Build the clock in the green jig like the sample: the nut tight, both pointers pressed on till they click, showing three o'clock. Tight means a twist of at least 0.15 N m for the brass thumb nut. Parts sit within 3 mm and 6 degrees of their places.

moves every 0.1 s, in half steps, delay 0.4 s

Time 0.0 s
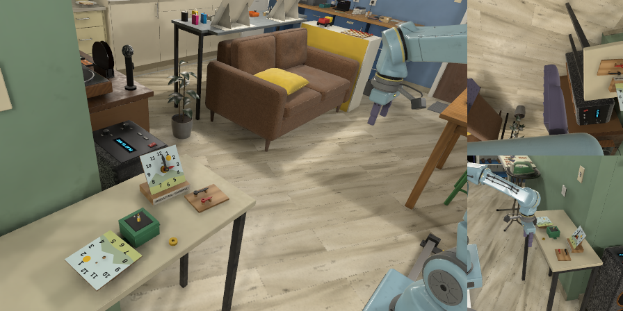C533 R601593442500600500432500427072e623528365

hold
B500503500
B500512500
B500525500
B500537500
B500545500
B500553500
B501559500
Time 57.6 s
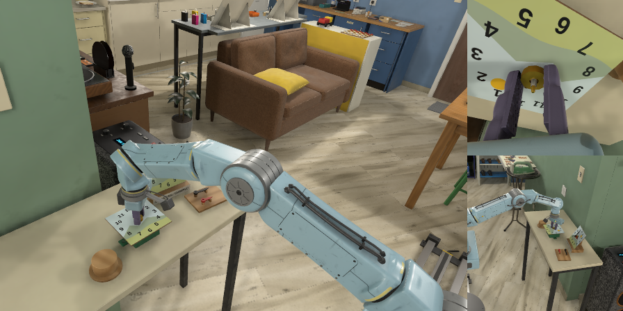C533 R452669413501600500483500401022e519596374

R491500515503604501500
R494500516501604502500
R497500517501606502500
R500500515503604501500
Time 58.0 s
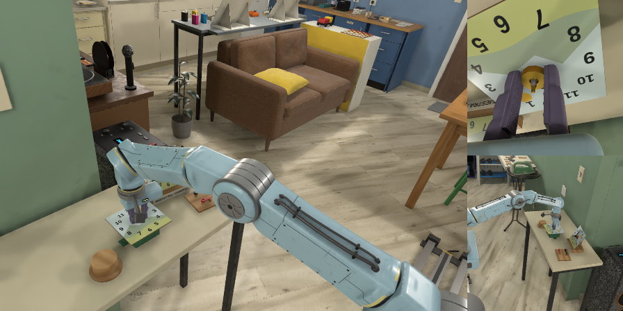C533 R449669414501600499415501447022e516600371

R502500514503602501500
R506500513503604501500
R508500512503604501500
R509500509501608502500
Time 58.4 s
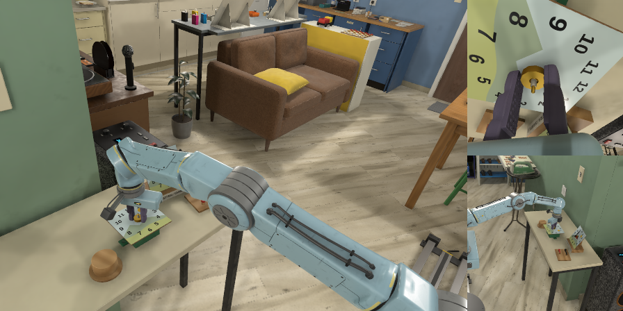C533 R448669416501600499406501534022e514605370

R510498507500604500500
R511498504500606500500
R510498502502604499500
R510498498502606499500
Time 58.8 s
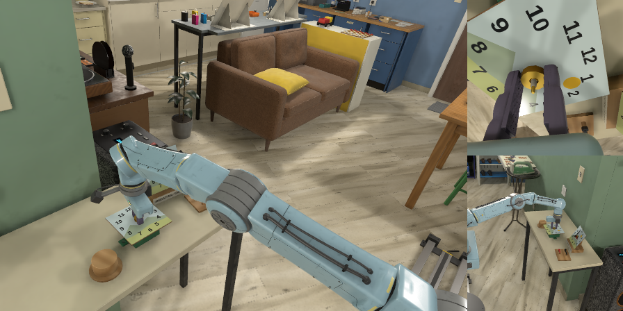C533 R450669418500600500451500587022e513605369

R509500496503606501500
R508500494501610502500
R506498493500594500500
R504498494500562500500
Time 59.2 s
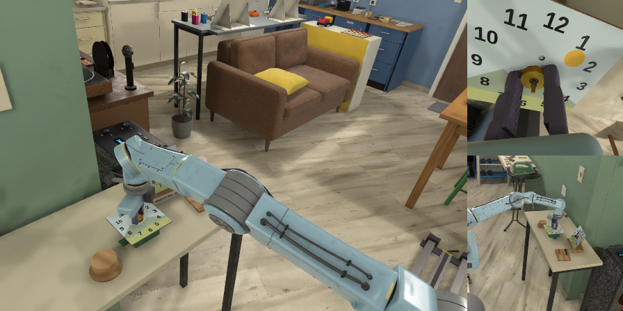C533 R452669419500600500528500596022e512603366

R503500497500540500500e488512479
R503500497500532500500e478530470
R500500496500524500500e481530471
hold
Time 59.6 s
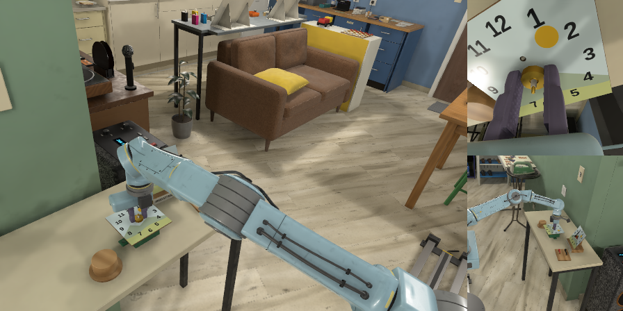C533 R454669418500600500587500549022e510602361

R500500500500502500500
hold
hold
R500500500500500500515
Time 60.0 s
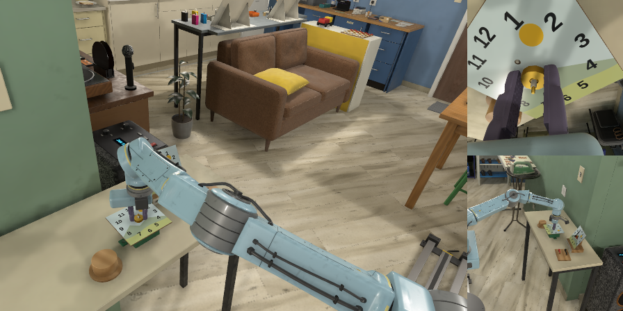C533 R454669417500600500597500525022e507606356

R500500500500500500510
hold
hold
R500500500500494500500
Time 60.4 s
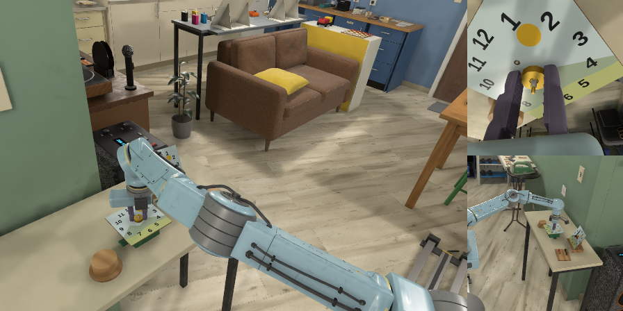C533 R454669417500600500597500524022e507607356

R502498504500470500500
R501498508500442500500
R499500512500416500500
R492502510500398500500
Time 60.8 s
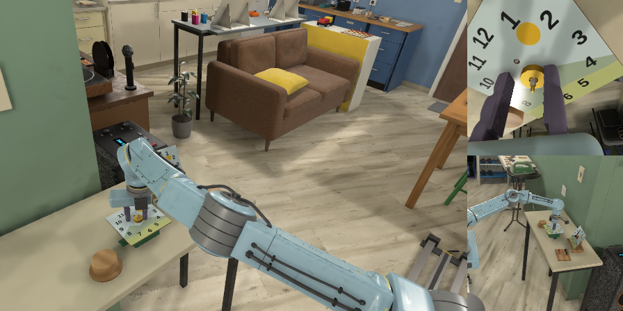C533 R454669417500600500597500525032e507607356

R489500509500392500500
R488500508500390500500
R486500504500394500500
R487500499500394500500
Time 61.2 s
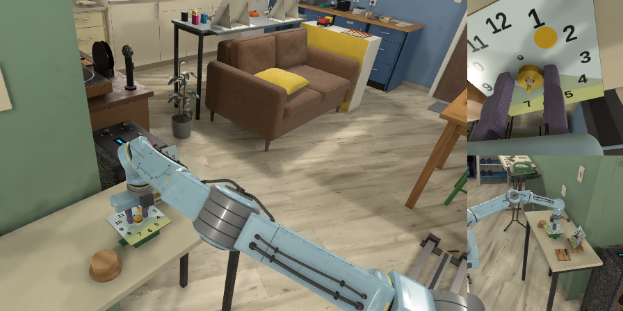C533 R454669419500600500572500569032e508605359

R488500497499394498500
R489498494499396498500
R490502492500396500500
R489500490500398500500
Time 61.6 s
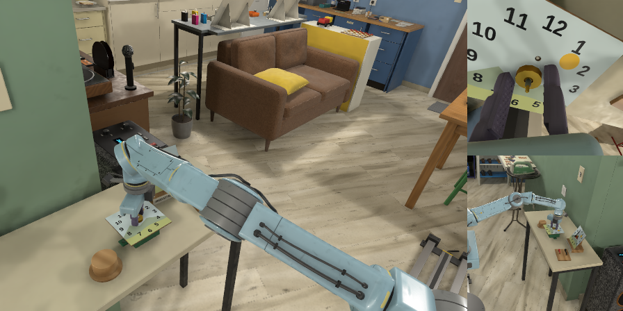C533 R451669420500600501498499600032e510606365

R491500489500396500500
R494502487500394500500
R498500486500394500500e499488492
R500500485499396498500
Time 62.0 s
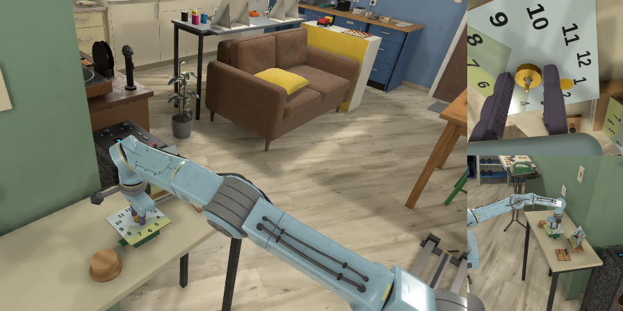C533 R448669418500600500427500568032e512607368

R502500486499396498500
R506498489500392500500
R508500490500390500500
R511498491500392500500
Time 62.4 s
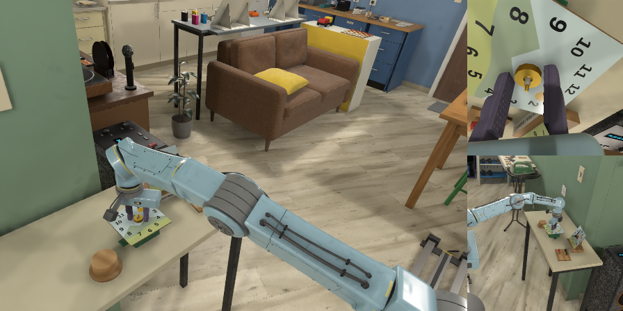C533 R447670415500600500401500484032e512605367

R512498492500390500500
R514500496500392500500
R515502500500390500500
R514500502500390500500
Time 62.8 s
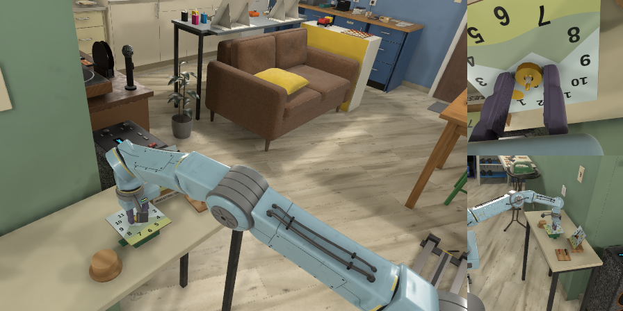C533 R449669413500600500437500423032e513601367

R513500505500394500500
R511500506500396500500
R510498508501396502500
R509500511500396500500
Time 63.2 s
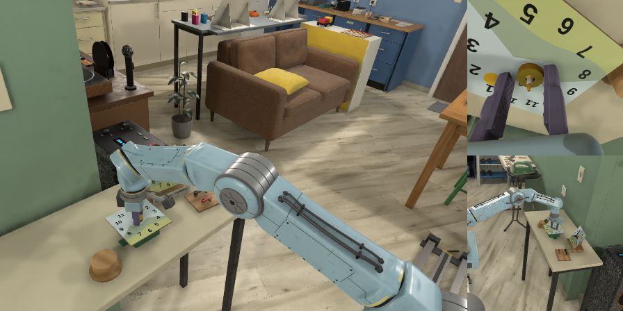C533 R452669412500600500516500401032e517595369

R506500513500396500500
R504500514500400500500
R502498514500400500500
R499500513500404500500
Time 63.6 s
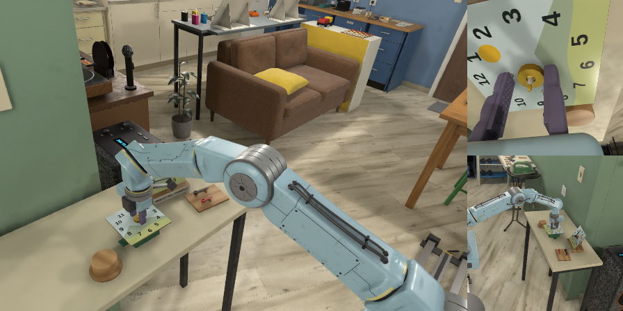C533 R455669414500600500587500451032e521592375

R496502511500420500500
R495500504500452500500
R496500502499472498500
R496500502499480498500
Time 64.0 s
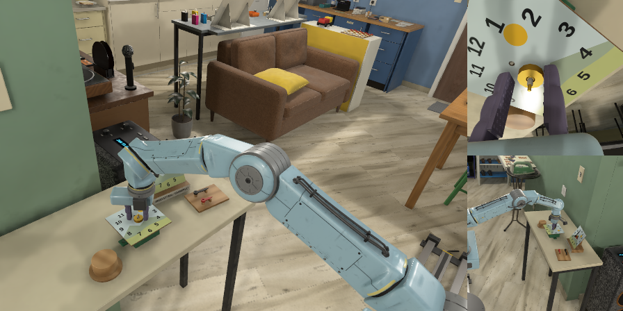C533 R455669417500600501599500516032e523594379

R496502500500480500500
R497502497500480500500e511510519
R497500499500484500468e518516531
hold
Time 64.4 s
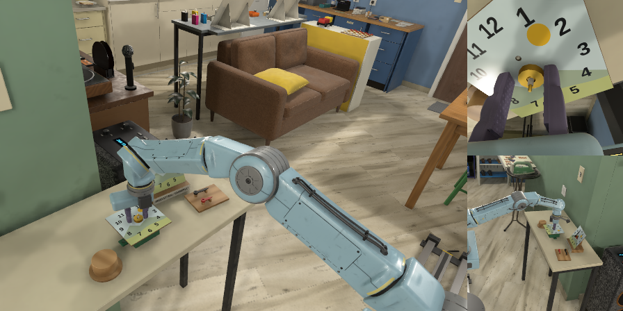C533 R454669418501600500586499551032e523597381

hold
R498500501498500501500
R499500498498510501500
R501500497500536500500
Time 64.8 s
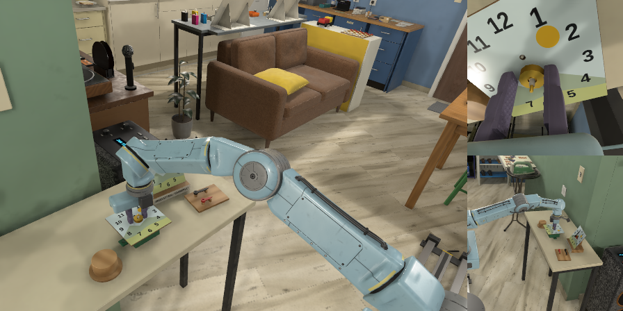C533 R454669418500600501580499560025e525599384

R502500495500562500500
R501500493501580502500e495480485
R500500491501594502500
R499498492500598500500
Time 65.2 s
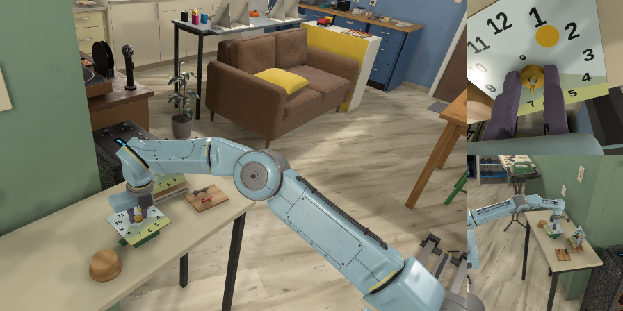C533 R454669418500600500584500555024e525599385

R496498491500596500500
R494498492503598501500
R492498493503598501500
R490498493501604502500
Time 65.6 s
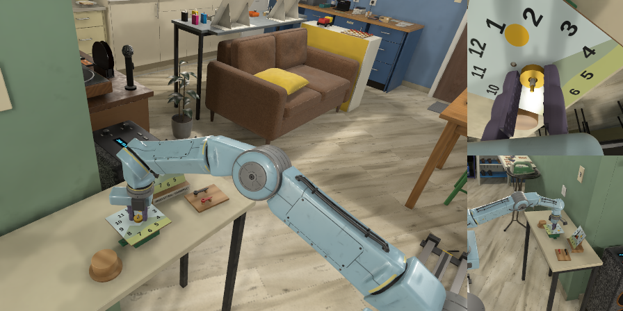C533 R454669416500600500600500495024e525596382

R489498496501604502500
R488500497503606501500
R487500499503604501500
R488500503503606501500
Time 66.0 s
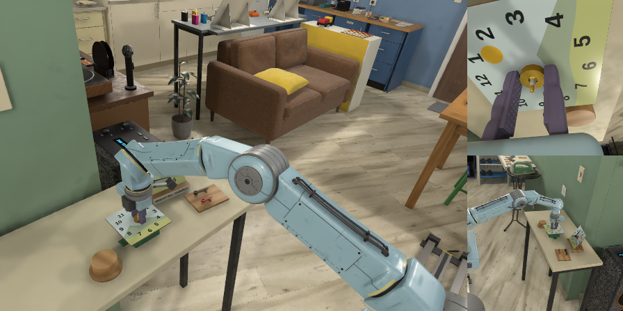C533 R454669414501600500569499428024e523594379

R487500506500604500500
R488500508500606500500
R489500509503608501500
R490500511503610501500
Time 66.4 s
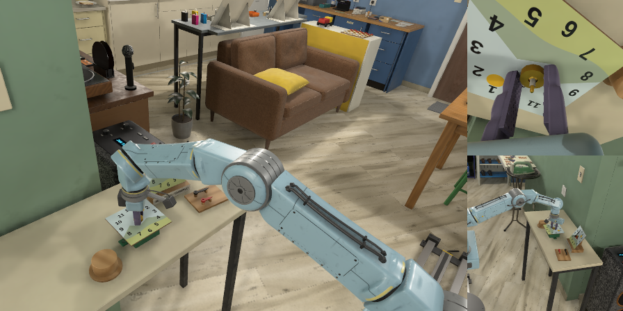C533 R451669413500600500486500401024e519595374

R491500515500610500500
R493500514500608500500
R496500515502608499500
R498500516503606501500
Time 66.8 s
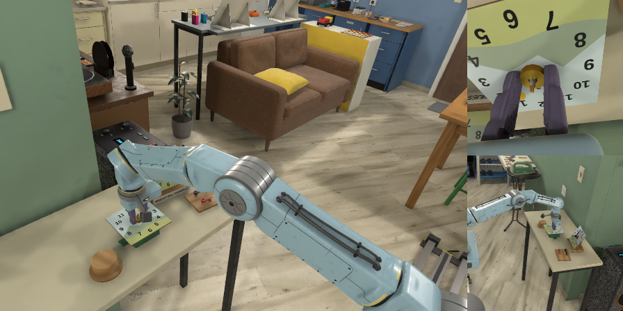C533 R449669414500600500418500443024e516599371

R500500515501604502500
R504500514501606502500
R505500511500606500500
R507500510500608500500
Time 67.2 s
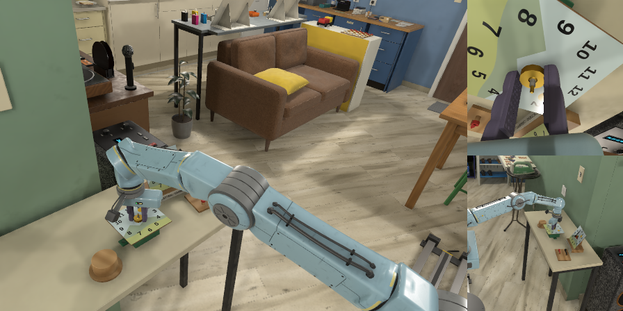C533 R448669416501600500401501512024e514603370

R508500507502604499500
R509500505503606501500
R510500502501606502500
R509500500500604500500
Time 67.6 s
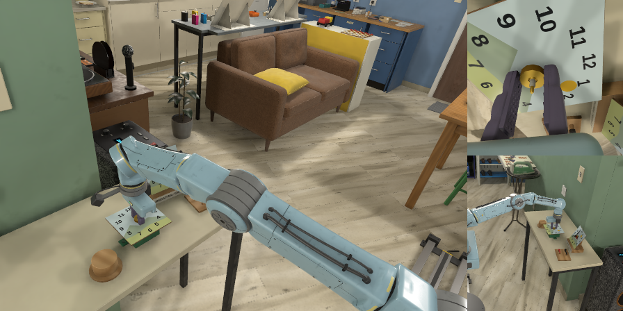C533 R449669418500600499440501580024e513605370

R509502500500598500500
R508500499500586500500
R505500498500564500500
R504500498500542500500
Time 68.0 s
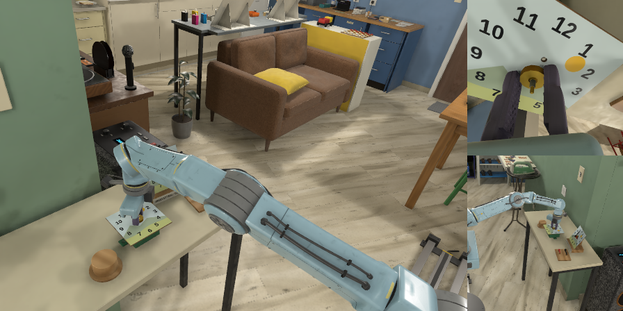C533 R451670419500600500515500599024e512603367

hold
hold
R499500498500502500500
hold
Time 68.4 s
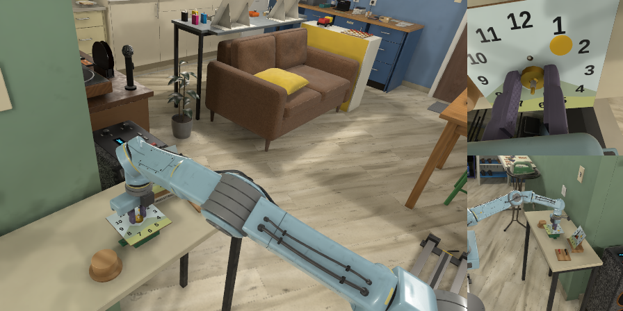C533 R453670419500600500568500574024e511603364

hold
R499500498500502500515
R499500498500502500509
hold
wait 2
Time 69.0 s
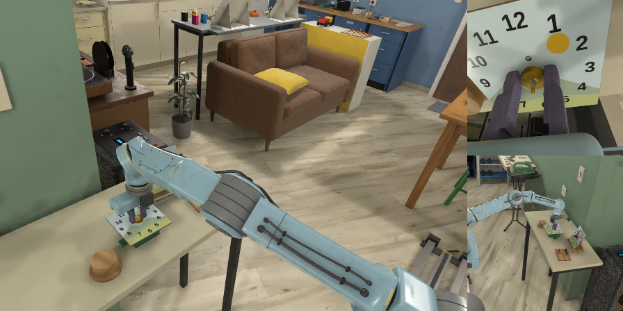C533 R453670419500600500569500573023e511603363

hold
R502494499
R503486501
R504466505500498500500
R509452509500492500492
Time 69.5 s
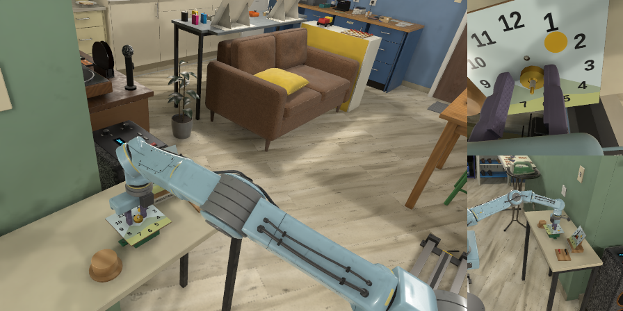C533 R453670419500600500570500572032e511603363

R525448522500474500500
R543456538500454500500
R565472556500434500500
R582488571500420500500
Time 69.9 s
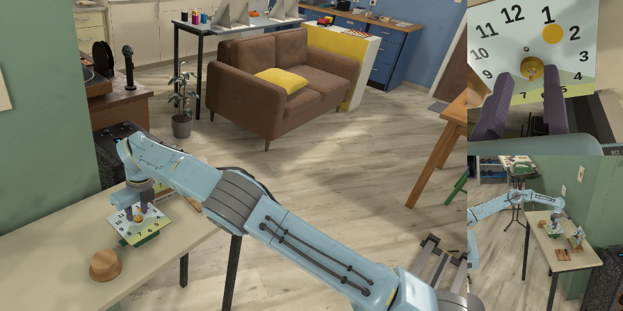C533 R454663419500600500568500574032e512599363

R586498575500412500500
R585500572499410498500
R581502569499412498500
R581506569500414500500
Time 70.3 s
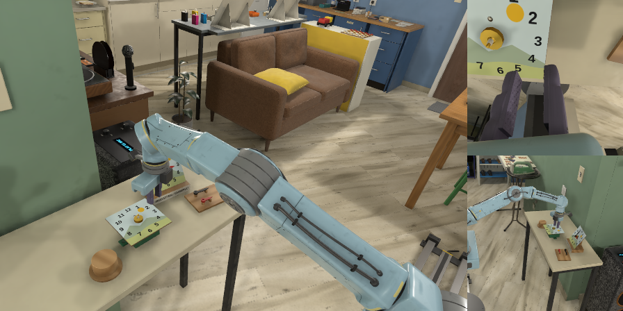C533 R465657429500600501535500594024e517591367

R567520557500428500500
R547540540500450500500
R525554522499470498500
R508552507
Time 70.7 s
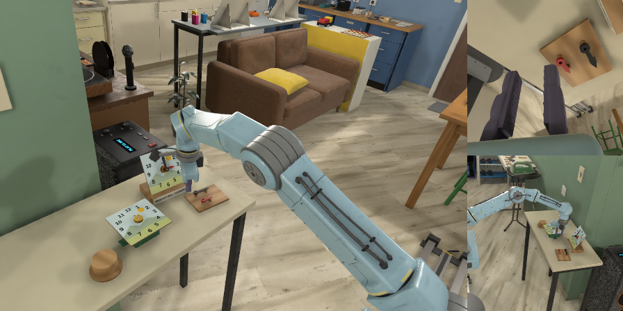C533 R484657445500600500468500595024e528585379

R501542502
R500528500
R502512499
hold
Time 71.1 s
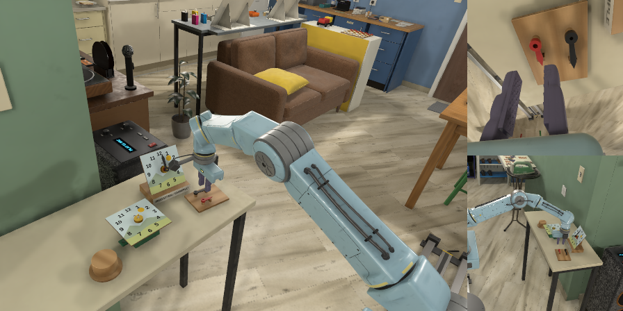C533 R492667452500600500438500579024e534588388

R500500500
hold
hold
R499506498
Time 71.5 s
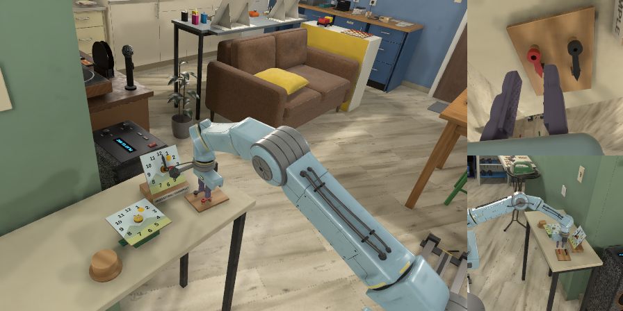C533 R493671452500600500439500579024e533590388

R497514499
R497522497
R498524496
R502522495
R503518497
R501512497
